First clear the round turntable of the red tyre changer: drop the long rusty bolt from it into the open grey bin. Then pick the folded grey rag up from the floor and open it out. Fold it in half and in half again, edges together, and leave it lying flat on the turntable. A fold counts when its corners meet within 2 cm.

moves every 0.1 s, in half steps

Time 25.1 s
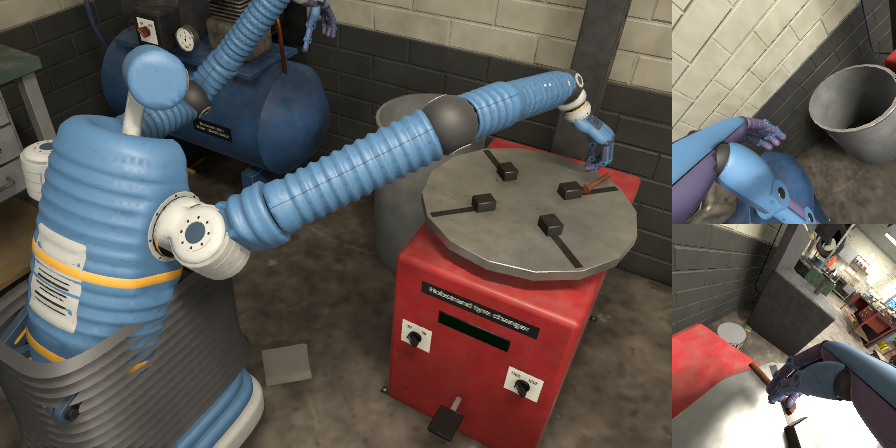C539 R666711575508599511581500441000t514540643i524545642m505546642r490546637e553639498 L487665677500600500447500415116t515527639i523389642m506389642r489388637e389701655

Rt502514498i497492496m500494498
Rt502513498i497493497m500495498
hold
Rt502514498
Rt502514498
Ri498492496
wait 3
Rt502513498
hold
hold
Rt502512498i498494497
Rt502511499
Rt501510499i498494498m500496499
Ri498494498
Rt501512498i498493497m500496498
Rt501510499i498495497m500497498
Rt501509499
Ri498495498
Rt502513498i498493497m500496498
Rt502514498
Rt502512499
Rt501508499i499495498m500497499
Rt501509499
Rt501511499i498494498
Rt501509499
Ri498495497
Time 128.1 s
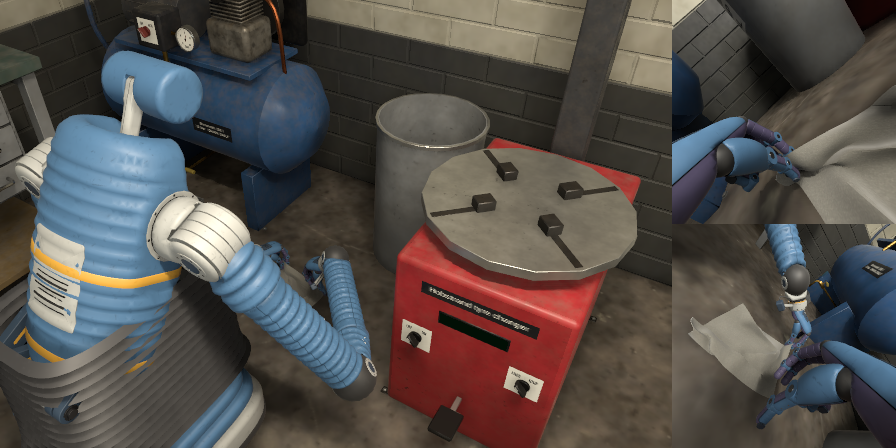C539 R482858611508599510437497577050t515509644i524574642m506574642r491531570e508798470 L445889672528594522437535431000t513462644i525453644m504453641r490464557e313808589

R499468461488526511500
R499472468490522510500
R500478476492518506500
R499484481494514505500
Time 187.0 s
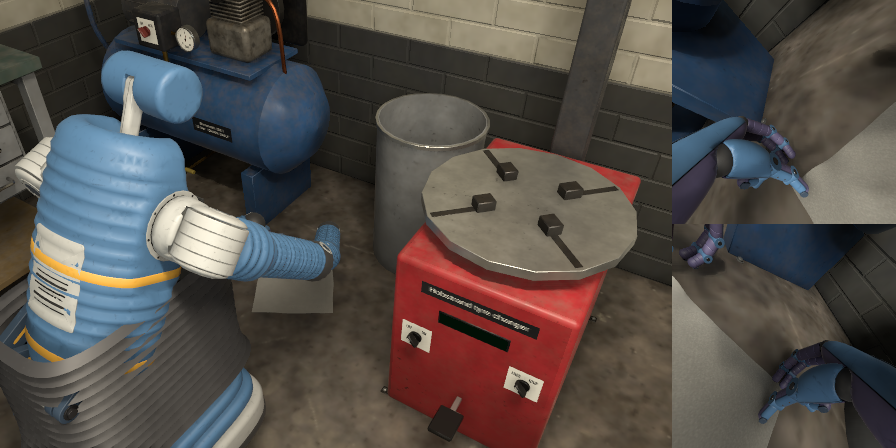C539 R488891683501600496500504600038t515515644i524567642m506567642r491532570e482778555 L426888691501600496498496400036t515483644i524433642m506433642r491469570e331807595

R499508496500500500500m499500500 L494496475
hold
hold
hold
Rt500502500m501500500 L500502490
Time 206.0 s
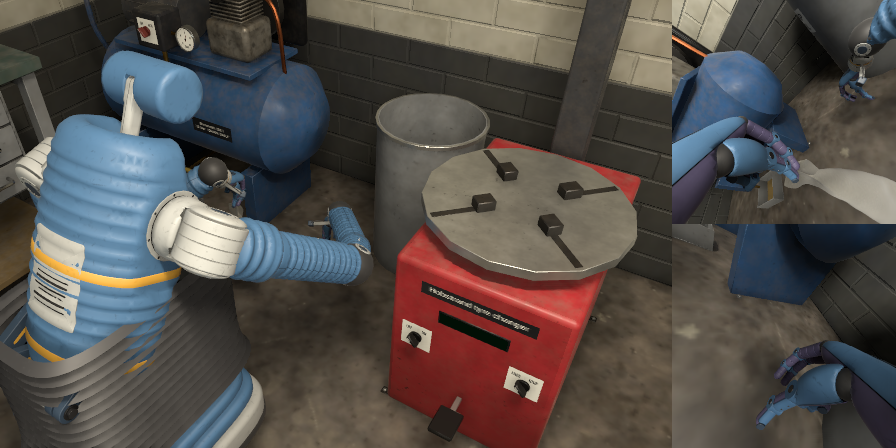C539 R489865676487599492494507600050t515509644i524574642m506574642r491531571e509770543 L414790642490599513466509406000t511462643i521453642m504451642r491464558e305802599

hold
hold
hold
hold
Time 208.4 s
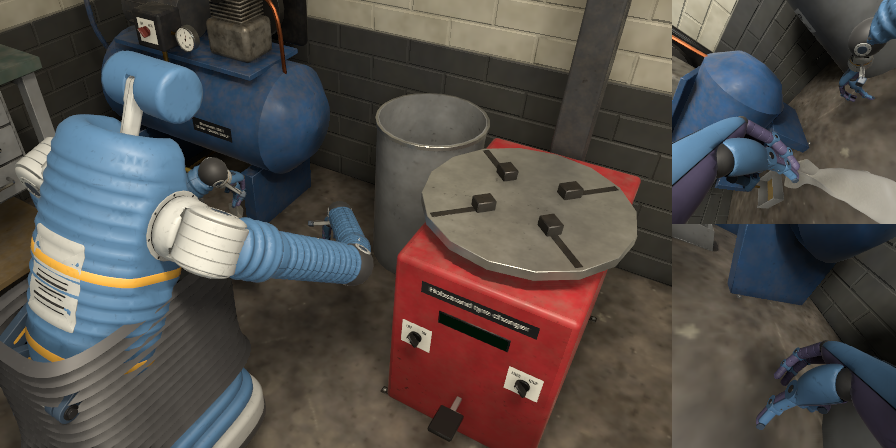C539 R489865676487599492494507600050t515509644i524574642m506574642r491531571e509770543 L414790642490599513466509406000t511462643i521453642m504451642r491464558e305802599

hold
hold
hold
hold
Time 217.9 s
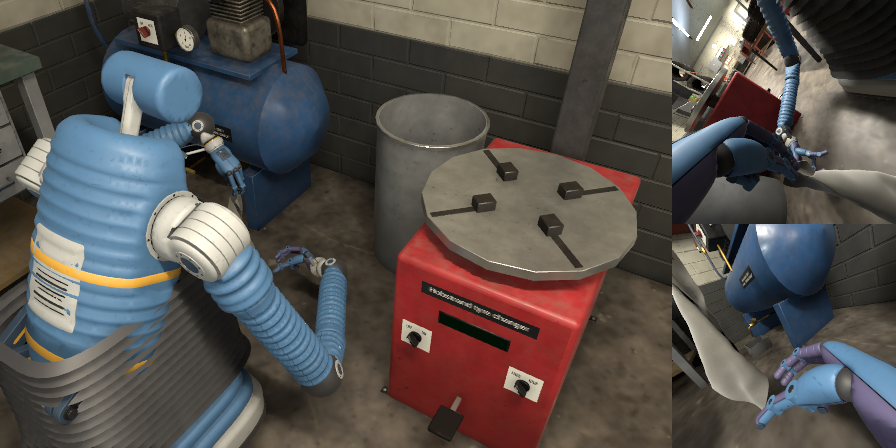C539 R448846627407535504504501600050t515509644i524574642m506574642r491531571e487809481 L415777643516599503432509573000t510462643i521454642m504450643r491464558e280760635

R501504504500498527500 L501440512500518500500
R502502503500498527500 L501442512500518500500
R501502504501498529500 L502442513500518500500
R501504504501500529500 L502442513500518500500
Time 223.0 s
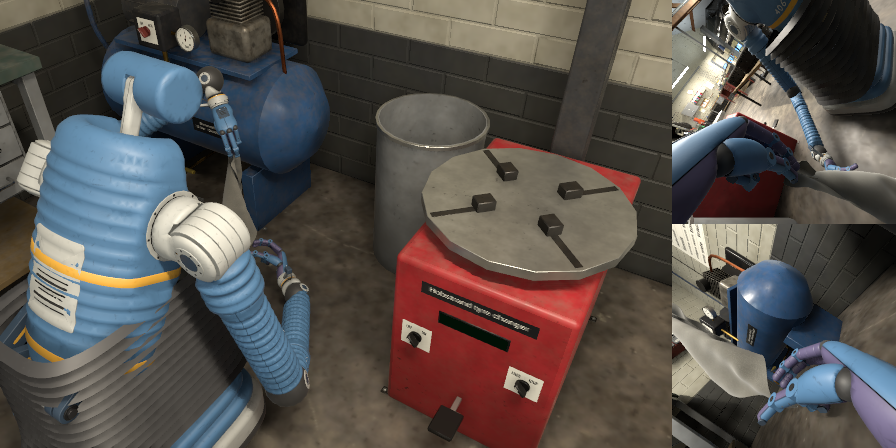C539 R425834634409473531532500595041t515513644i524569642m506569642r491532571e466816479 L416746649516599497461509592000t509462643i521454642m505450643r491464558e297750649

R472472506e505498504
R478476504e500500503
R485478503e500500503
R491482501
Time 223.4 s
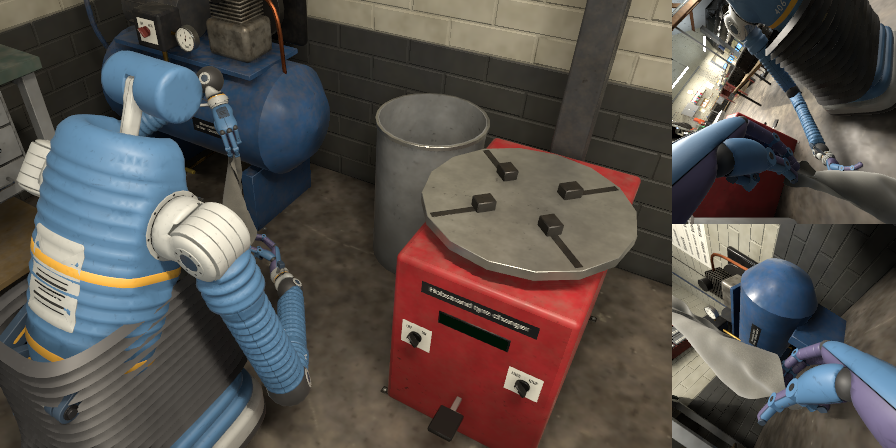C539 R421830635409473531532500595041t515513644i524569642m506569642r491532571e467816480 L416746649516599497461509592000t509462643i521454642m505450643r491464558e297750649

R496490501
hold
hold
hold
R500500500t500502500i500496500m500497500e504500505
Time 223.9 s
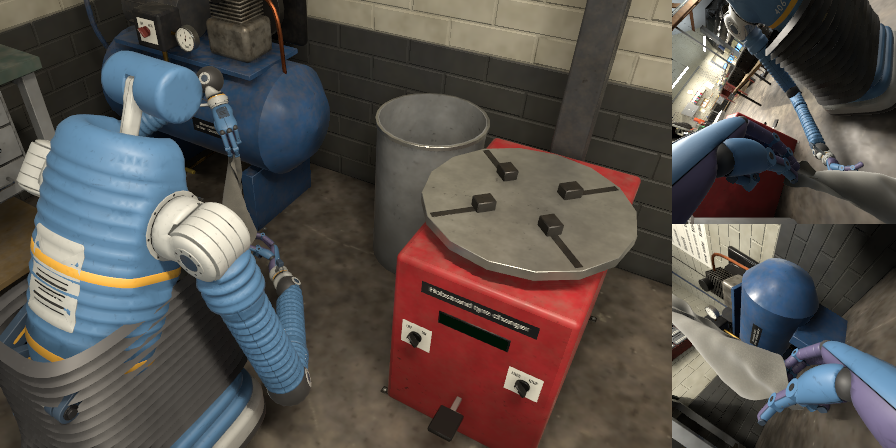C539 R420829635409473531532500595041t515513644i524569642m506569642r491532571e467816480 L416746649516599497461509592000t509462643i521454642m505450643r491464558e297750649

R500506500t500504500i500494500m500495500e506498508
R500506500t500504500e505498506
R499502498t500505500i500494500m500495500
Rt500505500i500494500m500495500
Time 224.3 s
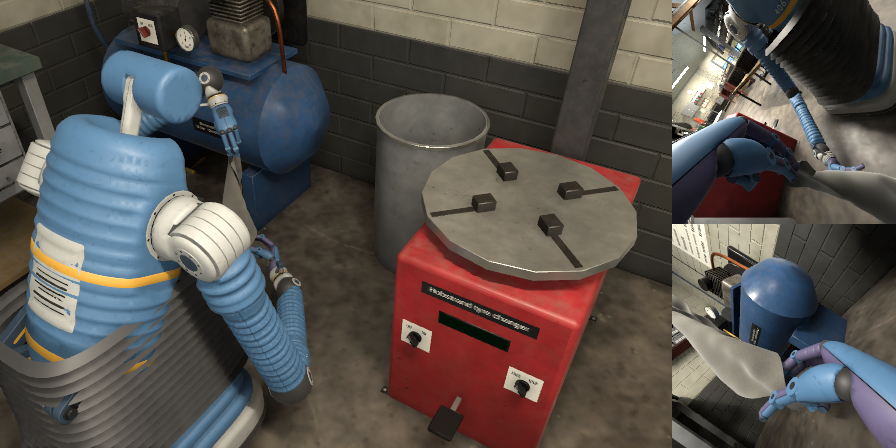C539 R420830636409473531532500595031t515517644i524563642m506564642r491532571e468815480 L416746649516599497461509592000t509462643i521454642m505450643r491464558e297750649

Rt500505500i500494500m500495500
Rt500505500i500494500m500495500
Rt500505500i500494500m500495500
Rt500505500i500494500m500495500
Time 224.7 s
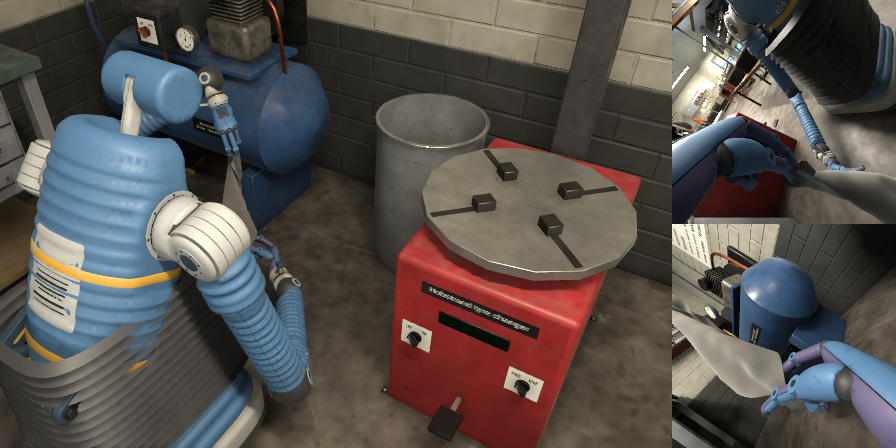C539 R420831635409473531532500595018t515524645i524555643m506558642r491532571e468815480 L416746649516599497461509592000t509462643i521454642m505450643r491464558e297750649

Rt500505500i500494500m500495500
Rt500504500i500494500m500495500
Rt500504499i500494499m500495500
Rt500504499i500494499m500495500
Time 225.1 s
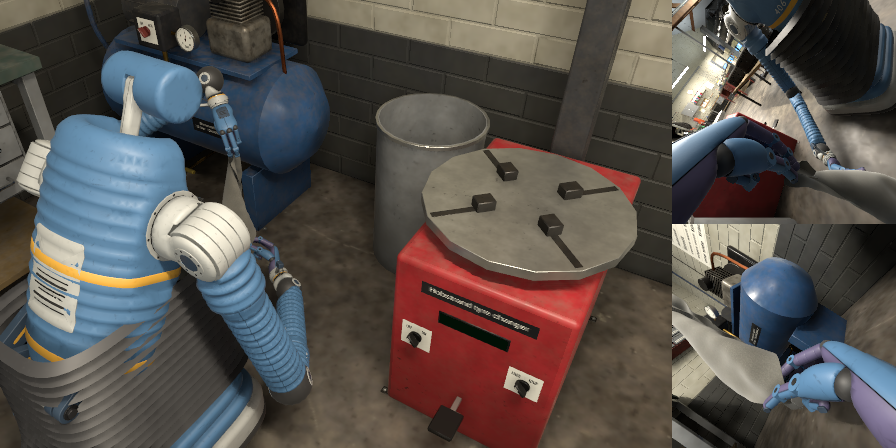C539 R420831635409473531532500595006t515529644i524548642m506551642r491532571e468815480 L416746649516599497461509592000t509462643i521454642m505450643r491464558e297750649

Rt500504499i500494500m500495500
Rt500505499m500495500
Rt499500500i499495499m500494499
Ri498497498m500493499
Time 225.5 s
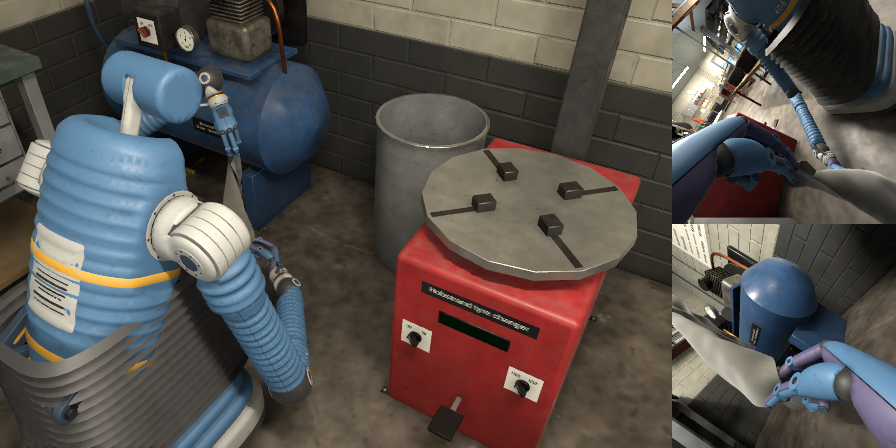C539 R420831635409473531532500595002t515530644i526546644m507548643r491532571e468815480 L416746649516599497461509592000t509462643i521454642m505450643r491464558e297750649

Rt500501500i498496498m500498499
Rt501519498i496489495m499492494r500500498
Rt503536495i494483492m498486490r500500496
Rt504547490i491479488m498480487
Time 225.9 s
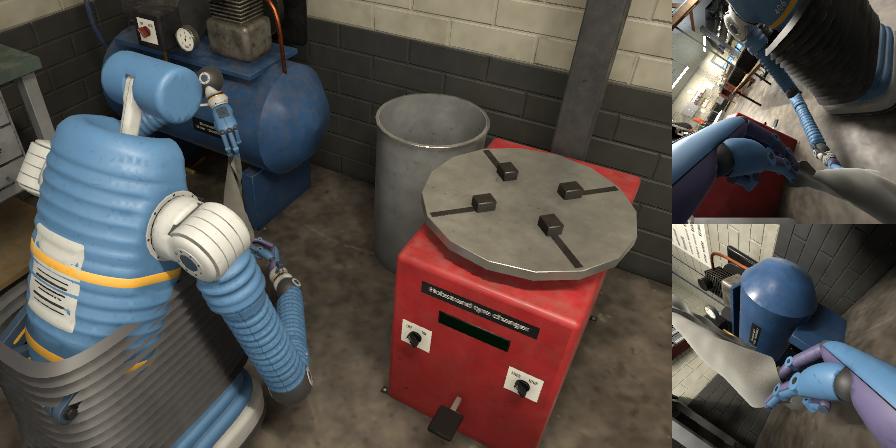C539 R420831635409473531532500595000t515530644i526544643m506546642r491532569e468815480 L416746649516599497461509592000t509462643i521454642m505450643r491464558e297750649

Ri490480488m499481488r500500496
Ri489481489r500501496
Rt507543489m499481488
Rt507543489r500501497
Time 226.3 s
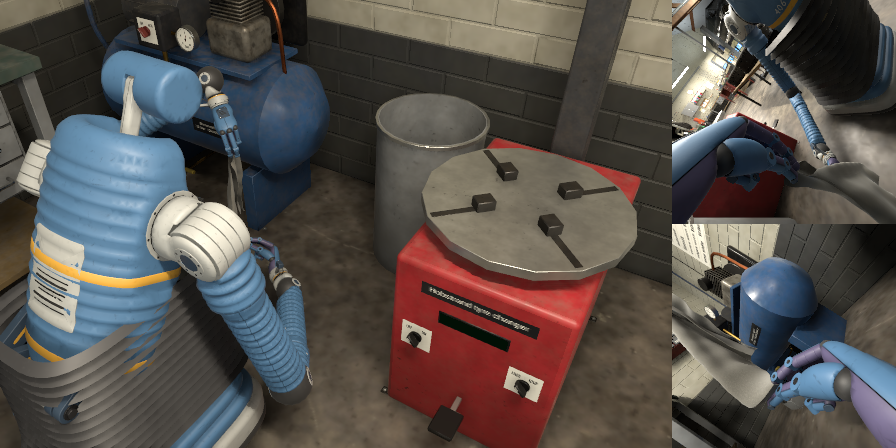C539 R420831635409473531532500595000t511534644i525542643m506546642r491532564e468815480 L416746649516599497461509592000t509462643i521454642m505450643r491464558e297750649

Rt507543489i491481489r500501497
Rt507544489m498479487r500501497
Rr500501497
Rr500501497
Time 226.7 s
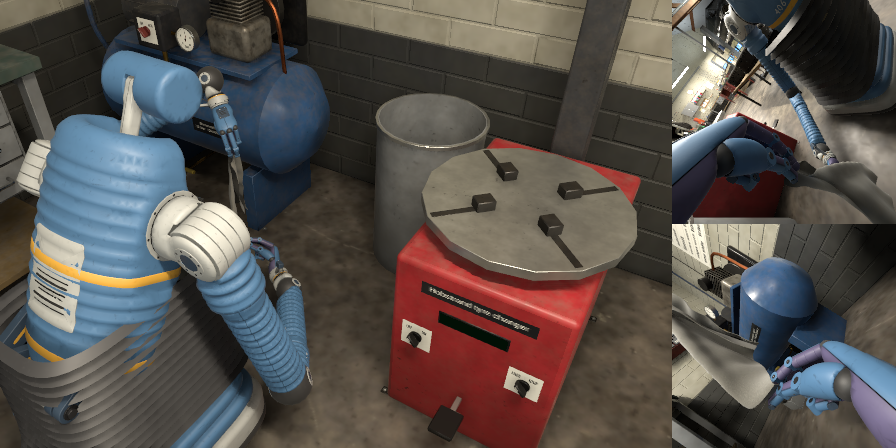C539 R420831635409473531532500595000t511535643i526542642m506546642r491534560e468816480 L416746649516599497461509592000t509462643i521454642m505450643r491464558e297750649

Rr500501498
Rr500502498
hold
hold
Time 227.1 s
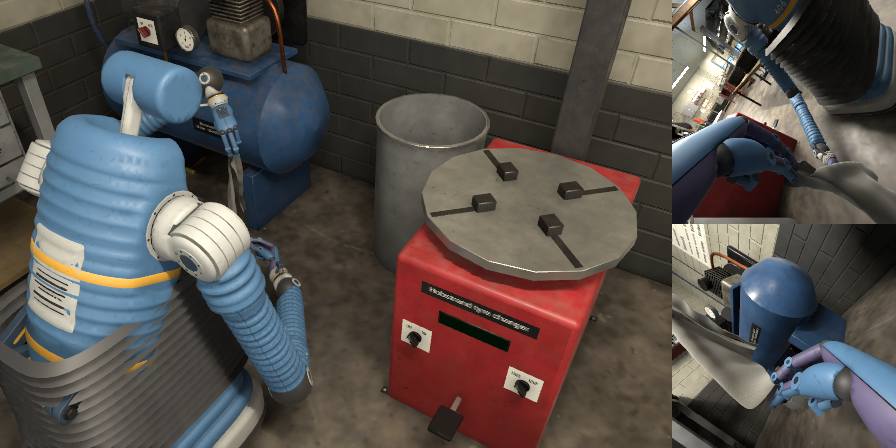C539 R420831635409473531532500595000t511535643i525541642m506546642r491536557e468815480 L416746649516599497461509592000t509462643i521453642m505450643r491464558e297750649

hold
hold
hold
hold
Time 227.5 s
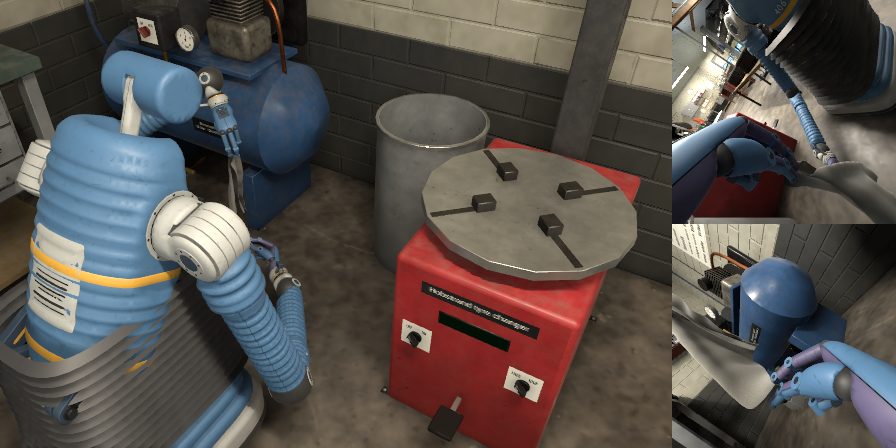C539 R420831635409473531532500595000t511535643i525541642m506546642r491536557e468815480 L416746649516599497461509592000t509462643i521453642m505450643r491464558e297750649

hold
hold
hold
hold
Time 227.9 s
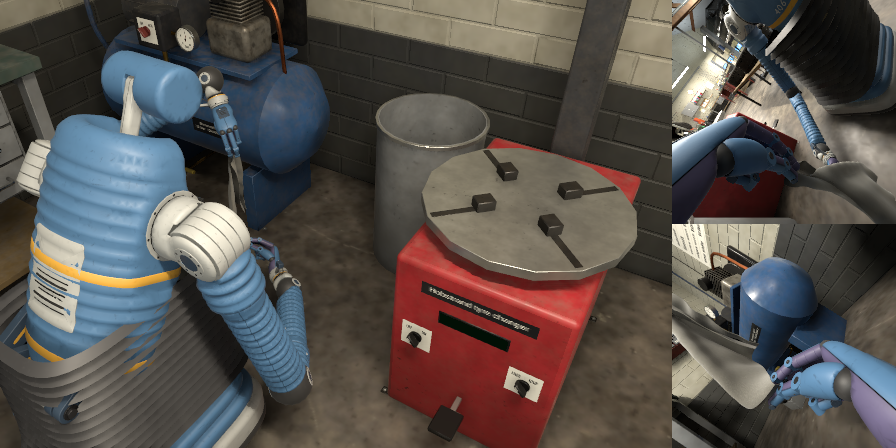C539 R420831635409473531532500595000t511535643i525541642m506546642r491536557e468815480 L416746649516599497461509592000t509462643i521453642m505450643r491464558e297750649

hold
hold
hold
hold
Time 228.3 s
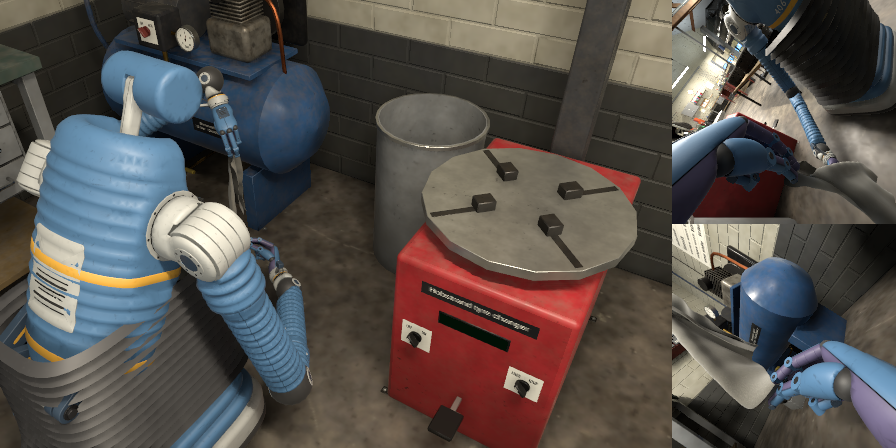C539 R420831635409473531532500595000t511535643i525541642m506546642r491536557e468815480 L416746649516599497461509592000t509462643i521453642m505450643r491464558e297750649

hold
hold
hold
hold
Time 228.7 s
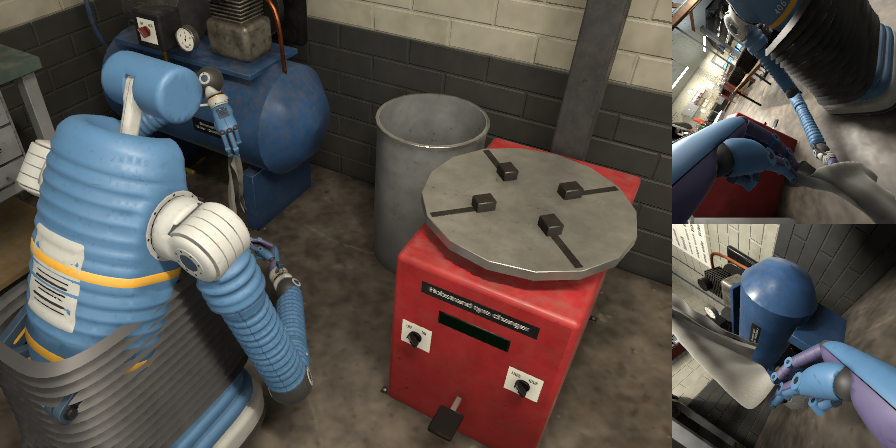C539 R420831635409473531532500595000t511535643i525541642m506546642r491536557e468815480 L416746649516599497461509592000t509462643i521453642m505450643r491464558e297750649

hold
hold
hold
hold
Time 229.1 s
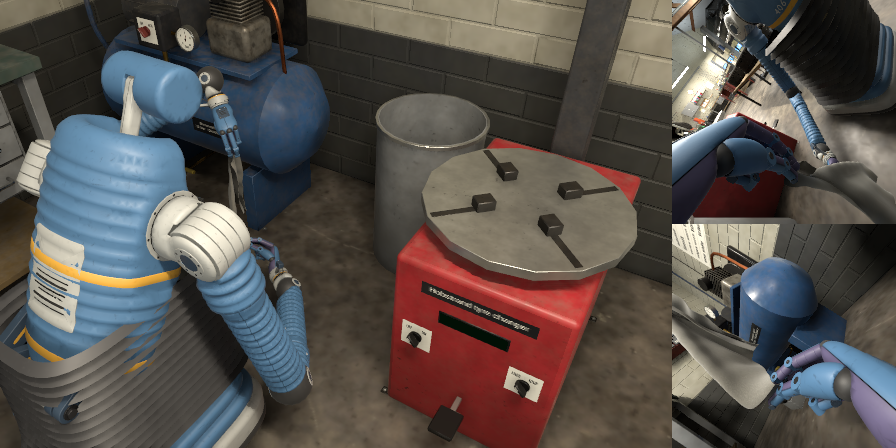C539 R420831635409473531532500595000t511535643i525541642m506546642r491536557e468815480 L416746649516599497461509592000t509462643i521453642m505450643r491464558e297750649

hold
hold
hold
hold
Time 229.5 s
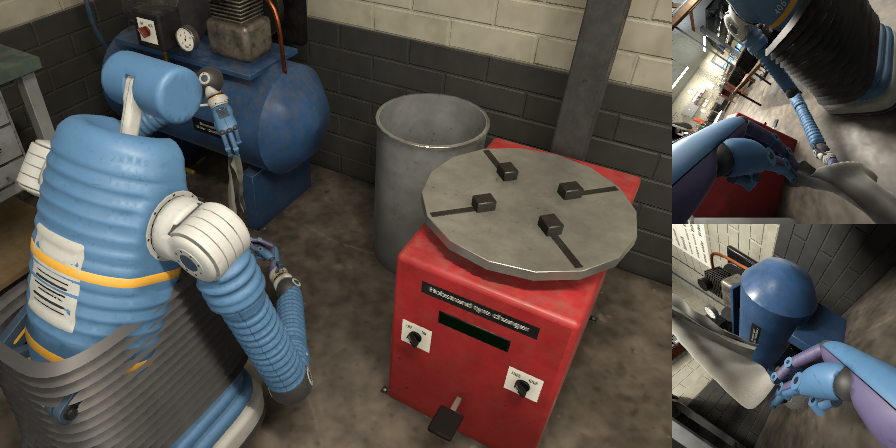C539 R420831635409473531532500595000t511535643i525541642m506546642r491536557e468815480 L416746649516599497461509592000t509462643i521453642m505450643r491464558e297750649

hold
hold
hold
hold
hold
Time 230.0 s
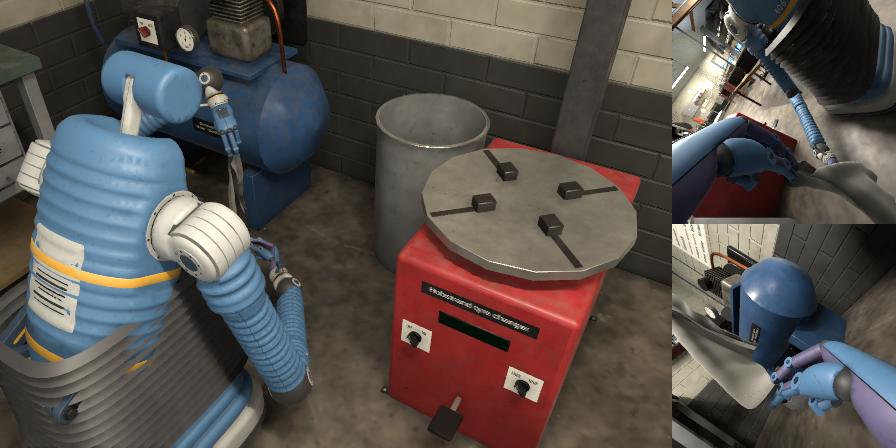C539 R420831635409473531532500595000t511535643i525541642m506546642r491536557e468815480 L416746649516599497461509592000t509462643i521453642m505450643r491464558e297750649

hold
hold
hold
L498500501500492503500
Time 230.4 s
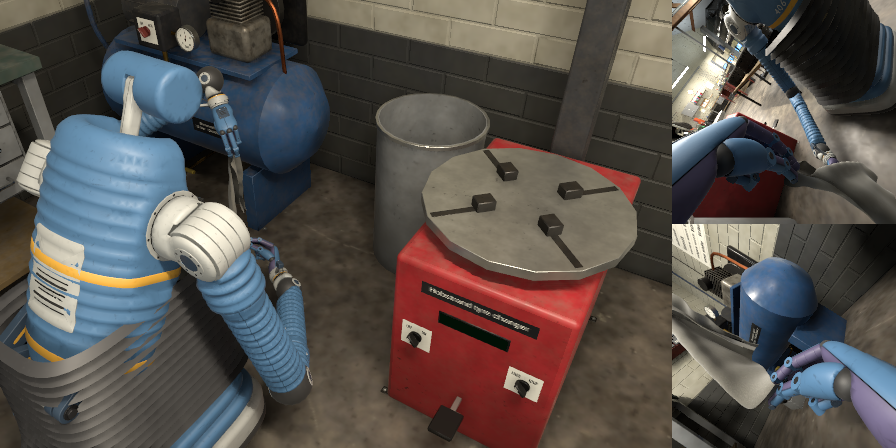C539 R420831635409473531532500595000t511535643i525541642m506546642r491536557e468815480 L416746649516599497461509592000t509462643i521453642m505450643r491464558e297750649

L498508504498484504500
L496516508496476505500
Ri491483490 L493520510494470505500
L491522511492466506500
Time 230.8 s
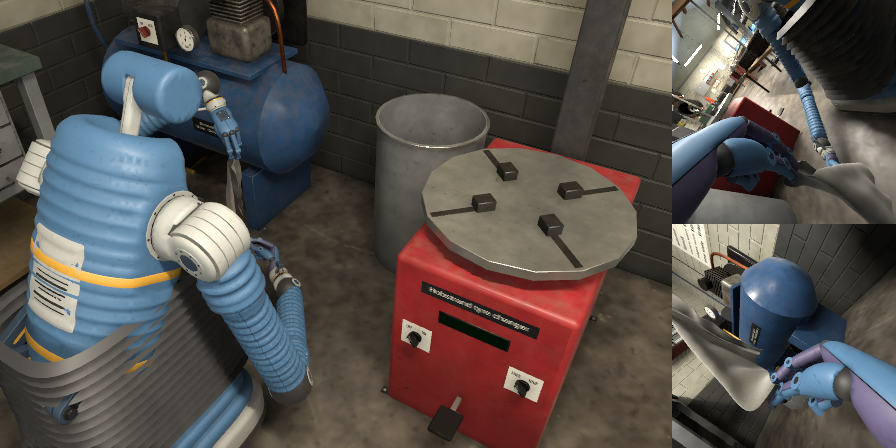C539 R420831635409473531532500595000t511535643i525541642m506546642r491536557e468816480 L415750651513599496444510582000t510462643i521453642m505450643r491464558e293751647

L492526513493466507500
L495528514493466507500e469500488
L492528513493466507500
L491528514492466506500
